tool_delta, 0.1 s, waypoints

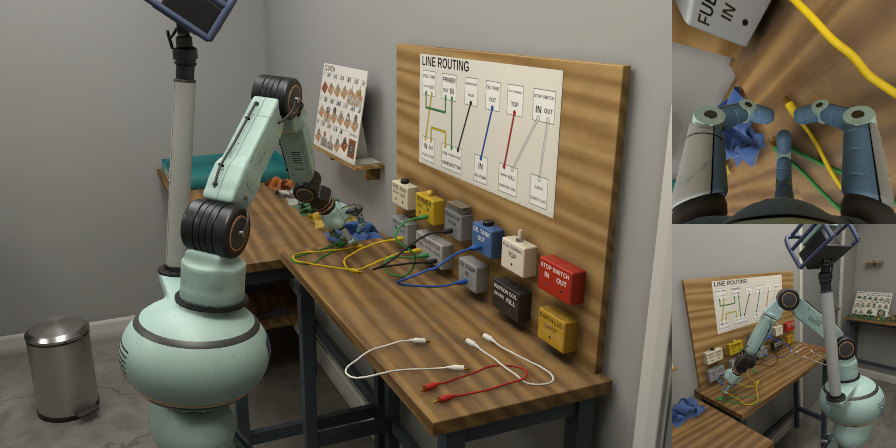R 43 678 2046, 55 76 36, -63 65 -42, 25, tips 0 -21 133, 18 10 133, -18 10 133. Base. Camera 714, -1 29 96, 100 2 0

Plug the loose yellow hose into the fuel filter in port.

R506507524500496495499t500500500i499500500m499500500 B500500500
